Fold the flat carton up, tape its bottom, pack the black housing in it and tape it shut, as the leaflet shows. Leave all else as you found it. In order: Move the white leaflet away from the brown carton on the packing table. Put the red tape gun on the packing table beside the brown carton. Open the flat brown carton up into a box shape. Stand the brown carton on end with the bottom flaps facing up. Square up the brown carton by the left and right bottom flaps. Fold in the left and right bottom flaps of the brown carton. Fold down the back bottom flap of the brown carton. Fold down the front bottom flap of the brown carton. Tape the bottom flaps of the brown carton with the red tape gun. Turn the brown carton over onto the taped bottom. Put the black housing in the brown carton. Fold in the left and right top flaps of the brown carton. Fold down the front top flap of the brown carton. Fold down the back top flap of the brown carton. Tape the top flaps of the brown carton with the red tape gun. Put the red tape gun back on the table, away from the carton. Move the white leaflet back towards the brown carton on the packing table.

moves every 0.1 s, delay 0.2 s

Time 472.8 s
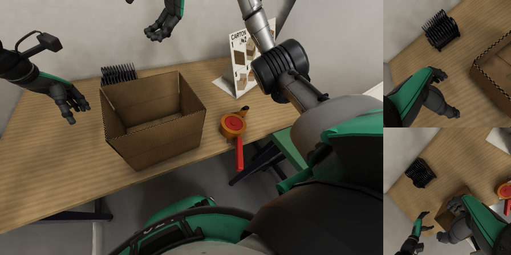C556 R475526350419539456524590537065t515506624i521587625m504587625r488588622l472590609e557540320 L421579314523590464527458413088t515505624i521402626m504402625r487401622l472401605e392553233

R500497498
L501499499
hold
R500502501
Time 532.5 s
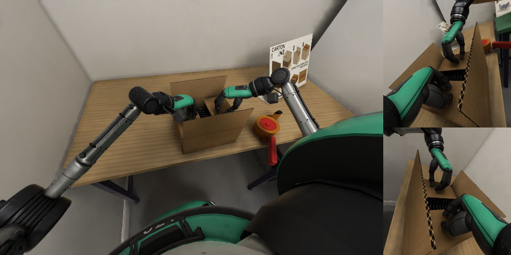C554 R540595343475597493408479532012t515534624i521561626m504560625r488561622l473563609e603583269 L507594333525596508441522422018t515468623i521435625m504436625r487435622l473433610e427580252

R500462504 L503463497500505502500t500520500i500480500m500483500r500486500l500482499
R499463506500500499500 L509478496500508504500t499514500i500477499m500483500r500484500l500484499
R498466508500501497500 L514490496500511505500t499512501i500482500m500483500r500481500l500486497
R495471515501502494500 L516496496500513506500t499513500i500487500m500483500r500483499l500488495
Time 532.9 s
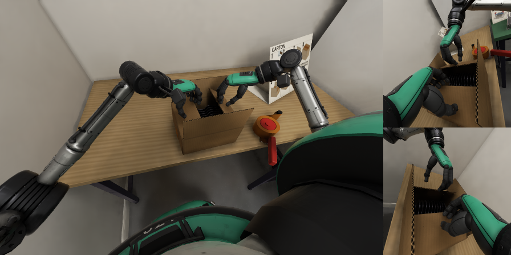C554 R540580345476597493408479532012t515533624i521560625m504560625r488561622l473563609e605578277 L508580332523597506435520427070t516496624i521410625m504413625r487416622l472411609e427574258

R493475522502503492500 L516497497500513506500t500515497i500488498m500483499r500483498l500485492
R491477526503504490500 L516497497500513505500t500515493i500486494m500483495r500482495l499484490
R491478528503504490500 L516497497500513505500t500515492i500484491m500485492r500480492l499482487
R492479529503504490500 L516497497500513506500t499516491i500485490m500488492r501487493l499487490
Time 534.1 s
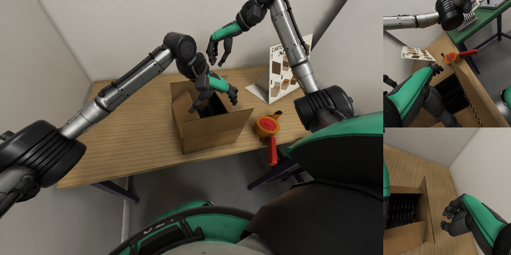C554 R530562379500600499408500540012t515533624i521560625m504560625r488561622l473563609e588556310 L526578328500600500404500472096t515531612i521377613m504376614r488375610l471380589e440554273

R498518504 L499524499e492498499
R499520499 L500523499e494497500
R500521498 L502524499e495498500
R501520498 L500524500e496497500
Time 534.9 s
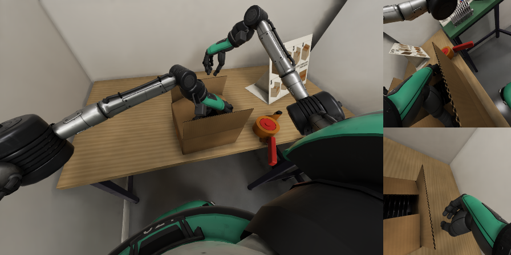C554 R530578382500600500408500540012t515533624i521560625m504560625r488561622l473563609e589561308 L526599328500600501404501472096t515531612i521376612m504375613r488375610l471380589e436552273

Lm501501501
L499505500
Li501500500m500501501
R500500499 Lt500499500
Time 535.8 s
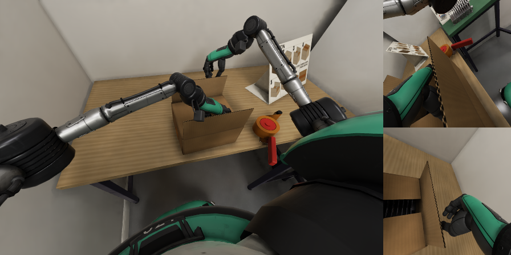C554 R531580378500600500408500540012t515533624i521560625m504560625r488561622l473563609e594563303 L526601328501600501404501472096t515531611i521376612m504375613r488375610l471380589e436553273

R508501476
R507505476 Lm499502502
R506508477t503497501 Lt499499501
R505512480t504495502 Lt499500500
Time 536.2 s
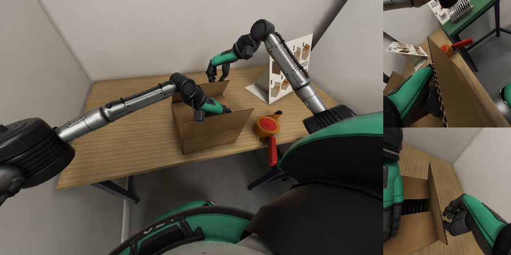C554 R534580368500600501408500540009t513536623i521560625m504560625r488561622l473563609e602563297 L527601328501600501404501472096t516531611i521376612m505375613r488375610l471380589e436553273

R505515482t506493502
R504518484t508492503 Lt499501500
R503520486t509491503 Lt499501500
R503520489 Lt499501499m499502501
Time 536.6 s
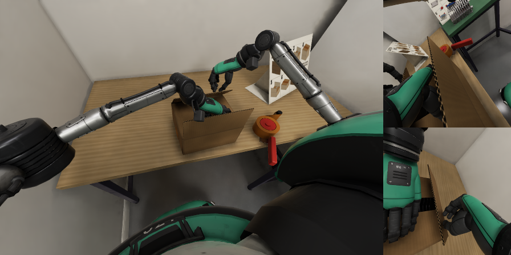C554 R536585361500600501408500540007t511538623i521560625m504560625r488561622l473563609e607564290 L526601328501600501404501472096t515531611i521376612m504375613r488375610l471380589e436553273

R502519492t507492502 L499504500t499501499
R501517496
R500515498t504494501
R500512499
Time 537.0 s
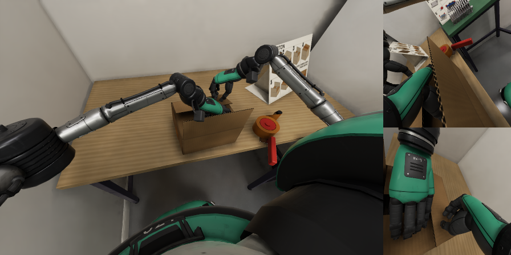C554 R537592357500600501408500540012t517533625i521560625m504560625r488561622l473563609e609565286 L526601328501600501404501472096t515532610i521376612m504376613r488375610l471380589e436553273

R501509499t501496500
R501509500t500497500
R500510500
R500509500t499498501
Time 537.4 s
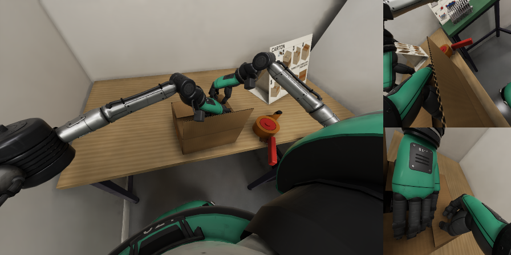C554 R537595356500600500408500540014t519531625i521560625m504560625r488561622l473563609e610566285 L527601328501600501404501472096t515533610i521376612m504376613r488375610l471380589e436553273

Rt497503499i500498499
Rt498509498i500496499m500499500
Rt499513496i500494498m500497499
Rt499514496i500494498 L499501501t501503498i500497497m501499499r500497497l499497496
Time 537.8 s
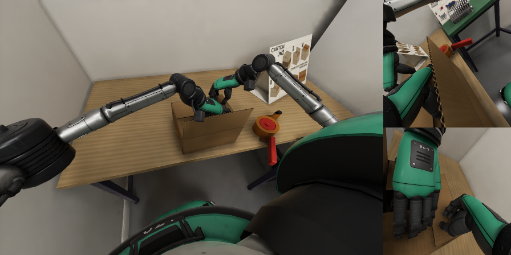C554 R537596356500600500408500540012t517532624i521558625m504560625r488561622l473563609e610566285 L526601328501600501404501472096t514533610i521376612m503375613r488375610l471380589e436553273

Rt498500500i500504501m500501500 L498489501t501505496i500496496m501497497r500495496l499496495
R499501502500500500500t497495502m500503501 L499501502500500500500t501500500i500504503m501503503r500503503l501504504
Rt497491503i500508503m500504502 Lt501489508i500511509m500510508r500511508l501509509
Rt497492502i500507502 Lt500488509i500512509m500512509r500512509l501512510
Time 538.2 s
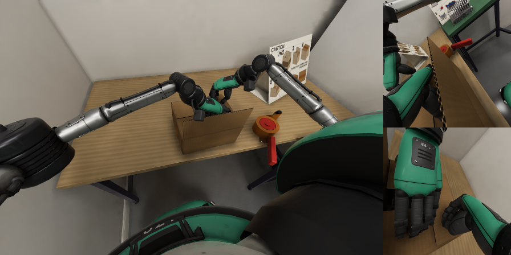C554 R537596356500600500408500540001t517540622i521554623m504558624r488561622l473563609e610566285 L526598328501600501404501472096t515536608i522373610m504374611r488372607l471379588e435553273

Rt498493502 Lt500487508i500513508m500514509r500512508l500511508
Lt500489506i500513507m500516508r500511507l500510507
Ri500503501m500499500 Lt500489506i500512506m500516506r500512505l500509505
R501503501t500496501 Lt501490506i500512503m500516503r500512502l500509504
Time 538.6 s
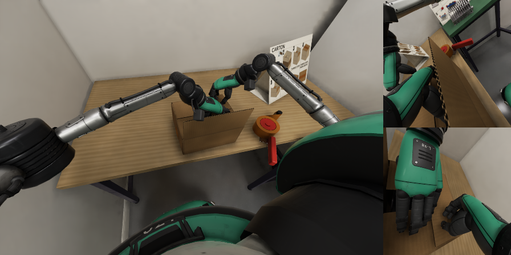C554 R537596356500600500408500540013t514533625i521562626m504561625r488561622l473563609e610566285 L526600329501600501404501472096t514528614i521391622m504385622r488389619l472398603e436553273

Lt500488506i500510501m500513501r500511501l500504502
Ri500501500 Lt500486507i500504500m500510501r500511500
Rt501497500 L501503500t500486506i500504500m500507501r500505500l500502501
Rt501498500i500499500 Lt500484505i500504500m500506501r500503500
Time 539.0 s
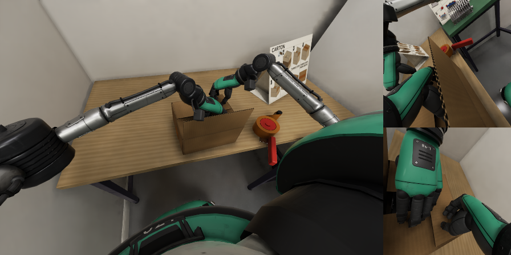C554 R537595356500600500408500540014t514532625i521562626m504560625r488561622l473563609e610566285 L526600328500600501404501472096t515520619i521404626m504400624r488402622l472404607e436553273

Lt500484503m500506501
Rt501499500i500498500 Lt501486502
Rt501500500 Lt501490502i500504500m500503500
Rt500502500 Lt501471502i499515500m500508499
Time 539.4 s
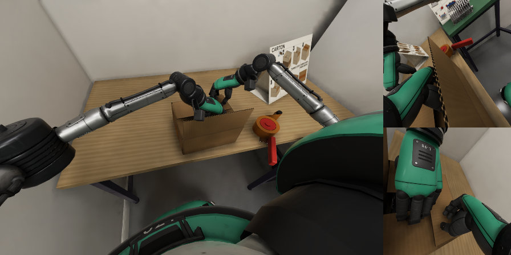C554 R537596356500600500408500539016t515530625i521562626m504560625r488561622l473563609e610566285 L526600328500600501404501472085t514506624i521408626m504406625r488407622l472407608e436553273

Rt500501499i500500499m500503500r500502500l500502500 L500502500t502461500i499519499m500511499l500499500
R501506501t500498499i500502499m500504500r500504500l500504500 L500492500t501480502i500502500m500499499r500492498l499492496
R501510501i500502499 L499477500t500504499i500492500m500498500r500498499l500495498
Ri500502500m500502500 L494462497t499522498i501485500m500495501r500503500l500501500
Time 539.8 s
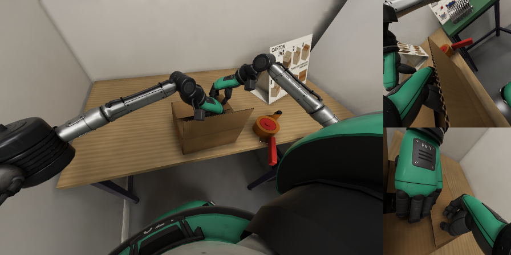C554 R537596356500600500408500540015t515531624i521563626m504562625r488562622l473564609e610566285 L526600328500600501404500472043t516477626i520424625m504414624r488407622l472407608e436553273

R502510500 L487454496t500520498i500490500m500498501r500505501e485478501
Rt500497501i500502500m500502500 L482451497t500512499e482476500
Ri500502501m500502501 L480452498i500498500l500502501
Rt500499501m500500501 L481460497499498500500l501502501
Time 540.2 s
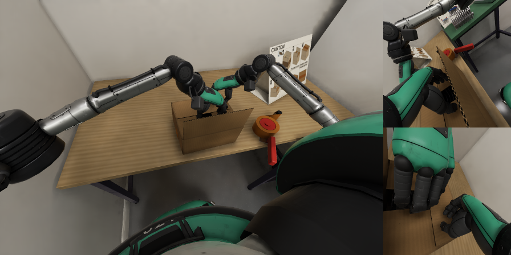C554 R537596356500600501408499540017t515531623i521563625m504563625r488565622l473567609e610566285 L523584327501600501404501471072t515496625i521409626m504409625r488407621l472406607e430545274

Rt500505499i500498500m500498500 L484467497499494500500l501501501
R501510501t501511497i500495499m500497499 L490481495499489500500l500499500
Rt501510498 L496492494499485500500t500499500
Rt500504499i500497500m500499500 L500500493499482501500
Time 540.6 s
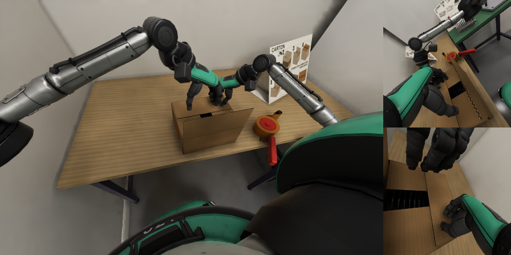C554 R537596356500600501408499540016t515532623i521563625m504563625r488565622l473567609e610566285 L515568325501600501406501466076t515499625i521408625m504408625r488407622l473408608e424539272

Rt499490503i500503502m500503501 L501500493499481501500
Rt499489503i500504502m500504501 L501500493500481500500e493490497
Ri500505502m500504501 L500500493500481500500
Rt500492501 L500500493500481500500
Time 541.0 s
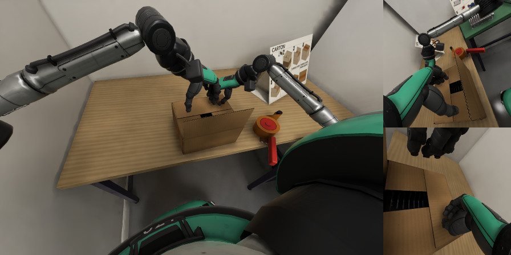C554 R537596356499600501408499540010t515536623i521561625m504562625r488565622l473567609e610567284 L515567322500600500418500443075t515498625i521408625m504408625r488407622l472407608e421536271

Rt500492501i499505501m500501500 L501501492499482500500
Rt500492501 L501501492499482501500
Rt500493502 L501501493499481501500
Rt500493502i500506502m500500501 L501502494500481501500
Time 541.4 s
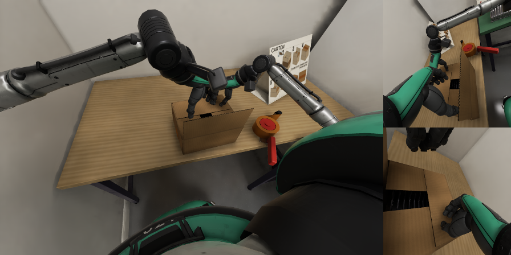C554 R537596356499600501408499540016t515532623i521562625m504564625r488565622l473567609e610567285 L515567318501600500436501423075t515498625i521408625m504408625r488407622l472407608e420534271

Rt500492502 L500506494500482500500
Ri500507502 L500522498499488500500
Rt500491502 L499537505e501513500
L496531516e499510499
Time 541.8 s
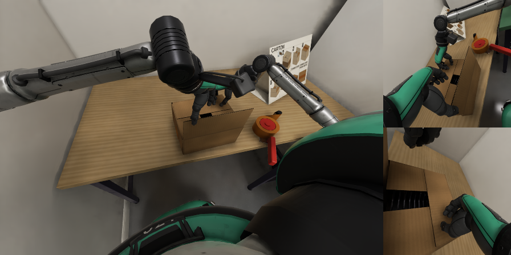C554 R537596356499600501408499539017t515531624i521562625m504565625r488565622l473567609e610567285 L514569315500600500458500409075t515498625i521408625m504408625r488407622l472407608e422534272

Ri500508501 L492515526
Rt500491502m499500500 L491506530
L492507527
Rt499490502i501506502 L494510525t498498500
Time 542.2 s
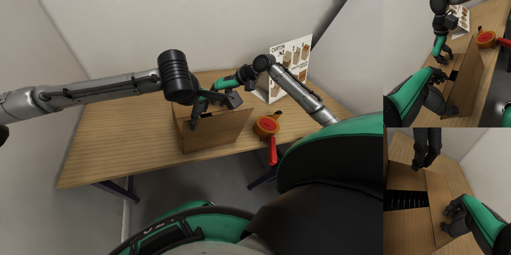C554 R537596356500600501408499539018t515531624i521564625m504564625r488565622l473567609e610566285 L512579322500600499460499408076t516499625i521408625m504408625r488407622l472407608e422537271

L494514523
Rt499489502 L494517520t495493500
Rm501500500 L495519517t494491500
L496520515501500500500t494491500
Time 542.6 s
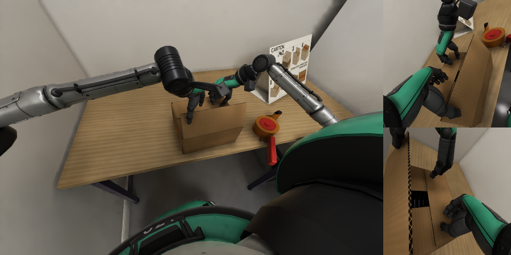C554 R537596357500600501408499540020t515530624i521565626m503565625r488565622l473567609e610566285 L509584331500600499460499408081t518504624i521408625m504408625r488407622l472407608e423539272

L497521512t495492500
L498520509
Ri500505501 L499519507t497493501
L499517505e500504499
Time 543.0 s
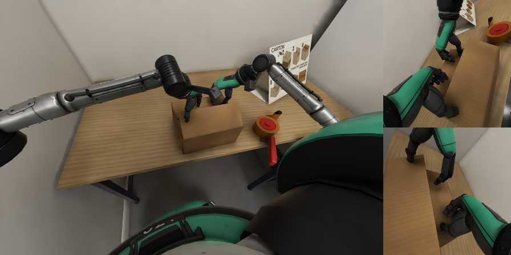C554 R537596357500600501408499540020t515529625i521565626m504565625r488565622l473567609e610566285 L508590335499600499460499408075t514499624i521408625m504408625r488407622l472407608e424542272

L498515503t498494501
L499511502
L500510502t499495500
L500510501t499496500
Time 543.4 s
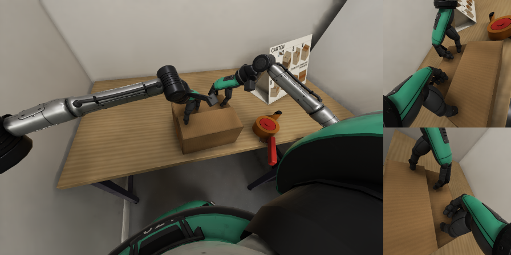C554 R537596357500600501408499540020t515529625i521565626m504565625r488565622l473567609e610567285 L508595336499600499460499408074t514497624i521408625m504408625r488407622l472407608e424544272

Ri501504500 L500511501t499496500
Rt498490501 L499511501
Lt500496501
Rt499490501 Lm500499501
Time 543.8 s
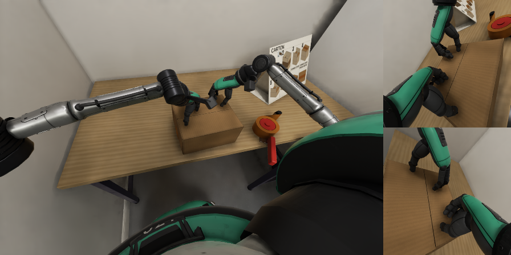C554 R537596357500600501408500540021t515529624i521566625m504565625r488565622l473567609e610567285 L508596337500600500460500408074t514497624i521408625m504409624r488407622l472407608e424545272

Ri500502501 Lt500497501
R502508501t499486501i500505501m500504500r500503500l500504500 Lt501497500
R503491501t500480501i500512501m500510500r500509500l500510500 Lm500498502
R504472501t500474500i500519500m500514500r500512500l500513500
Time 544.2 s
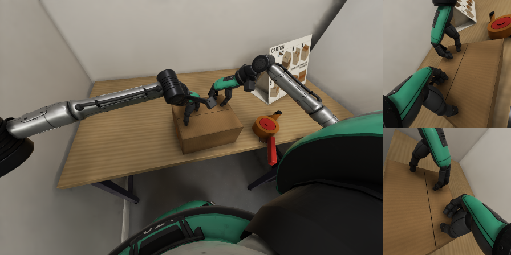C554 R537596357500600501408500540022t514528624i521566625m504565625r488565622l473567609e610567285 L508596337500600500460500408074t514497625i521408625m504409625r488407622l472407608e424545272

R500470503506501502500t501484499i500518499m500516500r500513500l500516500
R496487503513503505500i500513499m500516500r500515500l500516499 Lm500496502
R493500502517504507500t501495500i500510500m500515500r500517500l500513497
R494502501518503507500l500508497 Lt501495501m500495502
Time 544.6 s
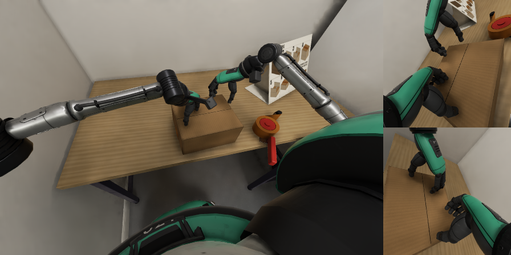C554 R538587356499600506409496540066t515503624i521587625m504582625r488580622l472585610e612565283 L508596337500600501460501408075t514499624i521408625m504411625r488407622l472407608e424545271

R507503493518500506500t500498500
R524504482518498505500l500501500 Lm500494502
R538503476515496503500l500499501e498525433 Lt502496500m500494501
R545502474512494501500l500500501e494519438 Lm499493501
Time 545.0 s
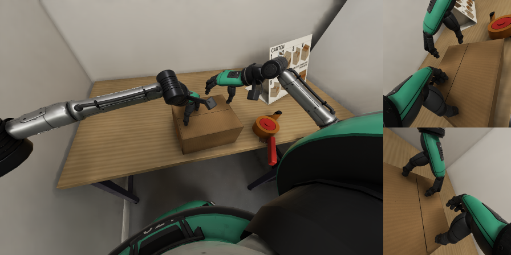C554 R538587355489594532411477539080t515499624i521595626m504594625r488594622l472596606e614574266 L508596337500600501460501408074t514499625i521408625m504410625r488407622l472407608e424545271

R548504475509492499500e492511447 Lt502496500
R549507477507490497500 Lm499493501
R550510484505488494500
R550513490502486491500
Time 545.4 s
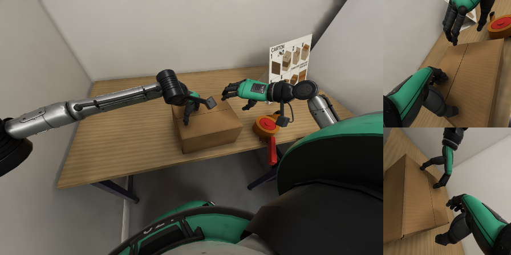C554 R556588345484587547408469526080t515500624i521595626m504594625r488595622l472594607e610580242 L508596337500600501460501408074t514498624i521408625m504409625r488407622l472407608e424544271

R546516497499485489500
R540518502497485488500 Lm499493502
R530519505494486488500
R521519504491487488500 Lt503497501m499492502
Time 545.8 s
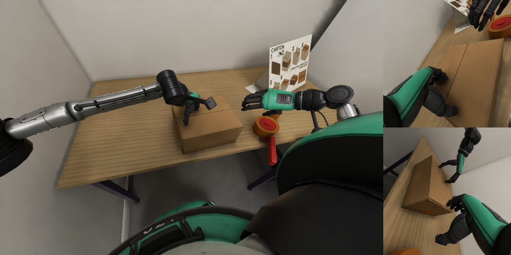C554 R576593341486587547402481507080t515499624i521595626m504594625r488595622l472594607e613576242 L508596337500600501460501408074t514498624i521408625m504409625r488407622l472407608e424545271

R513517494488489490500
R508513483485490493500 Lm499491501
R507512477483491494500
R508514475483492495500 Lm499490501
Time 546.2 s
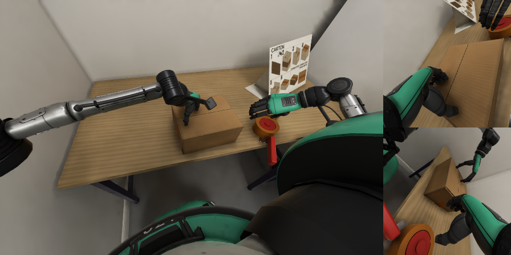C554 R584600338492594533401495490080t515499624i521595626m504594625r488595622l472594607e618570248 L508596337500600501460501409074t514498625i521408625m504410625r488407622l472407608e424545271

R508513469482492497500
R508510463481493499500e506490493 Lm499490501
R508508458481494500500e505491488 Lt504497500
R508508456481494500500 Lm499489501
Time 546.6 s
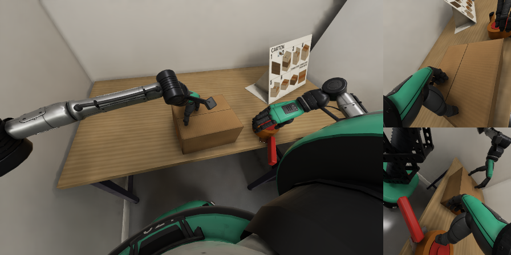C554 R588605325496600509402498479080t515499624i521595626m504594625r488595622l472594607e621565248 L508596337500600501460501409074t514498625i521408625m504410625r488407622l472407608e424545271

R507508457481494500500
R506507462481495500500 Lm499489500
R503505476487497500500
hold
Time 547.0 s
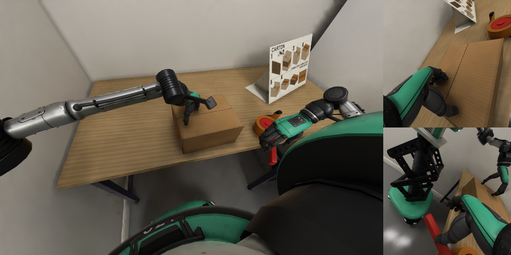C554 R591608303496598479405491472080t515499624i521595626m504594625r488595622l472594607e622563243 L508596337500600501460501409074t515497624i521408625m504409625r488407622l472407608e424544271

R500501500
Lt504498501
hold
Lm500492501
Lm500493501
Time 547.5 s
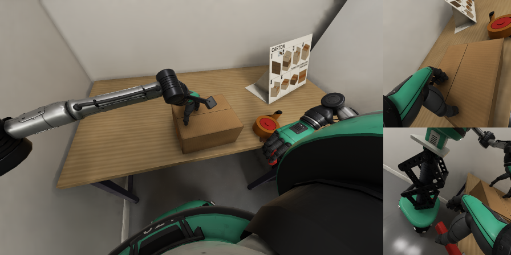C554 R592608300497597475405489471080t515499624i521595626m504594625r488595622l472594607e622563242 L508596337500600501460501408076t515498624i521408625m504406625r488407622l472407608e424544271

R500501503 Lt502499500m500495501
Lt501495500i500502500m500500501
Lt500490500i500505500m500503500
R501501502 Lt500487500i500506500m500504500
Lt500490501i500504501
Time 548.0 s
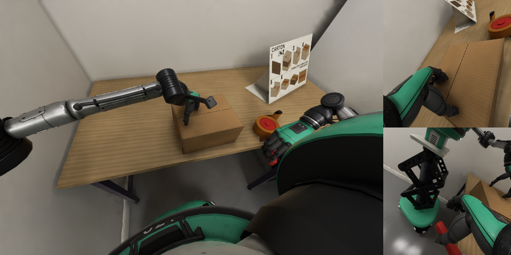C554 R592608301497597475405489471080t515499624i521595626m504594625r488595622l472594607e622563242 L508596337500600501460501408076t515499624i521409625m504407625r488407622l472407608e424544271

L500501501500500500500t500491501i500503501
hold
hold
hold
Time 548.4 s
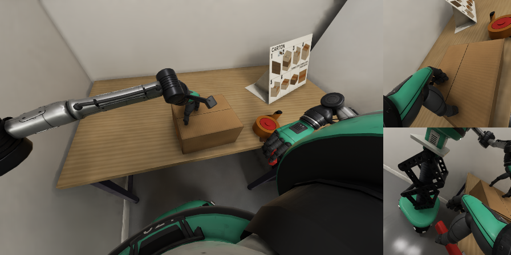C554 R592609301497597474405489471080t515499624i521595626m504594625r488595622l472594607e622562242 L508595337500600501460501408069t515494625i521411626m504410625r488407622l472407608e424544271

hold
L500500500
hold
hold
hold
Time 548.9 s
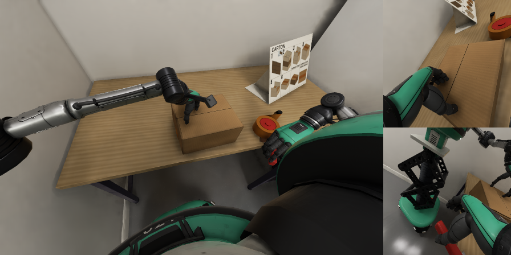C554 R592609301497597474405489471080t515499624i521595626m504594625r488595622l472594607e622563242 L508594337500600501460501408067t515493625i521412626m504410625r488407622l472407608e424544271

R500519499500499500500
R501538498 Lt500498500i500500499m500499501l500499500
R502545498500499500500 Lt500503500i500497500m500497501r500499500l500498499
R502541499500499500500 Lt500507499i500495499m500496500r500498500
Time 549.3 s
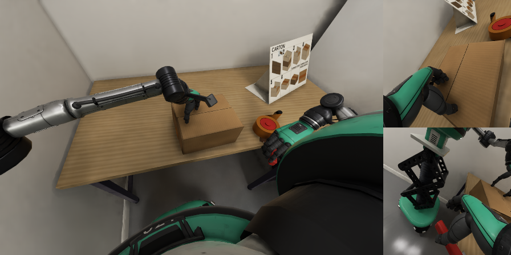C554 R592614300497597474405489470080t515499624i521595626m504594625r488595622l472594607e621564242 L508594337500600501460501408067t515493625i521411626m504410625r488407622l472407608e424544271

R501534499 Lt500508499i500495500m500496500l500497499
R500527500 Lt500508499i500496500m500496500
R500524501 Lt500506499i500499500
R500523502e499503507 Lm500496500
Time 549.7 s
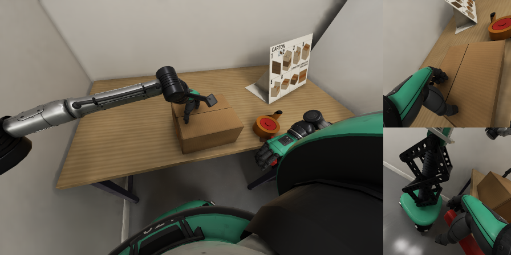C554 R593630299497596474405489470080t515499624i521595626m504594625r488595622l472594607e620567244 L508594337500600501460501408076t515498624i521406625m504408625r488406622l473406607e424544271

R500515502 Lt501503500
hold
hold
hold
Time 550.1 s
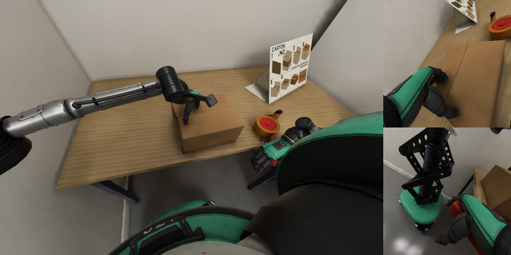C554 R593637300497597474405489469080t515499624i521595626m504594625r488595622l472594607e620567246 L508594337500600501460501408082t515502624i521406625m504405625r488406622l472404607e424544271

Lt501500500m500498501
Rt517510502i500508498m500504500r500501500
Rt544532496i502524492m500514499r499510499l499504498 Lt501499500m500499501
Rt555558479i504535483m500535494r498524495l495511494
Rt536575460i505536476m500544485r496540482l492518489
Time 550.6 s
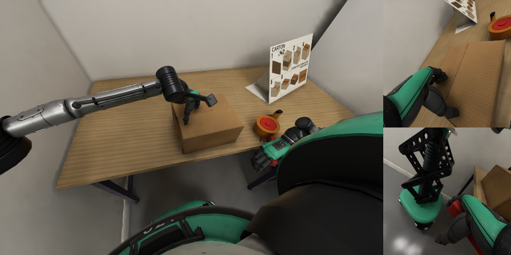C554 R593637300497597475405489469077t537511626i522606623m504600625r488598622l472595607e620567246 L508594337500600501460501408082t515503624i521406625m504405625r488406622l472404607e424544271

Rt501571455i503524480m500535483r496535480l490523483 Lt501498501
Rt483546470m500518488r497517488l492518484
Rt485521485i500503497m500508493r499508493
Rt496502500i500484513m500496503r500502498 Lt501498500m499500500
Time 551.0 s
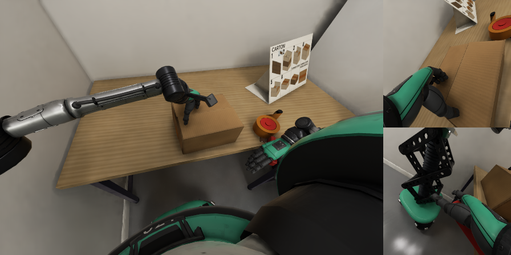C554 R592637300497597475405489469038t573590581i526641599m504645610r483638604l464613596e620567246 L508594337500600501460501408082t515502624i521406625m504405626r488406622l472404607e424544271

R501501500t497490512i496431519m500449520r501476515l499498501 Lt501497500
Rt491479521i495405486m501403498r505421514l505458514
Rt477471522i496427450m501407456r507401473l514424493
Rt476478514i499470454m501449443r505432444l516430459 Lm500501500
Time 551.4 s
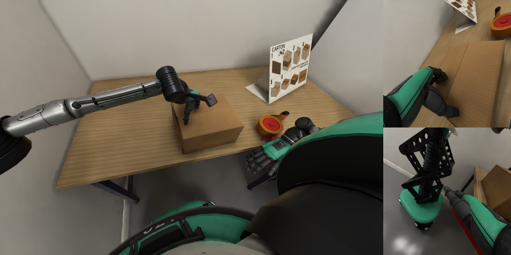C554 R593637300497597475405489469000t561594583i524593619m504613625r484624613l461614595e620567246 L508594337500600501460501408082t515502624i521406625m504405625r488406622l472404607e424544271

Rt483486507i499496480r502478448l517470451 Lt501496501
Rt492494502i500500484m500499488
Rt494496501i500501483m500500489r500501485l501500493 L500503500
R500498500t497496500i499502482m500501488r500502484l500500497 L500504500500501500500t501495500m500501500
